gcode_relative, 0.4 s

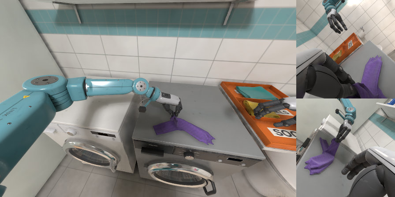R 473 -405 165, 8 24 -97, 30 92 26, 52, tips 15 13 124, 21 81 125, 4 81 125. L 510 -70 100, 4 -36 -93, -10 93 -37, 0, tips 16 -40 125, 21 -51 126, 7 -50 125. Base. Head 9 40. Camera 174 13 468, 76 11 -65, 15 -99 0

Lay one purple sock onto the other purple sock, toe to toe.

T1 G91 G1 X0.0 Y0.0 Z0.0 A0.0 B0.0 C0.0 S52.0
T2 G91 G1 X-5.1 Y12.5 Z-13.0 A0.8 B0.4 C1.7 S0.3
